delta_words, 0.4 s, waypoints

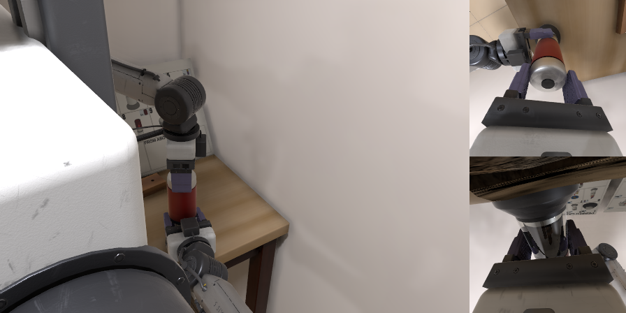R -85 615 673, -31 8 95, -95 0 -32, 59. L -83 494 672, 0 100 0, -6 0 100, 59. Base. Camera 692, 3 55 84, 100 -5 0

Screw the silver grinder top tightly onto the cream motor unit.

R left 1 down 3 near 1 tipaway 0 close 10 L near 1 cw 12 open 11 B500500500
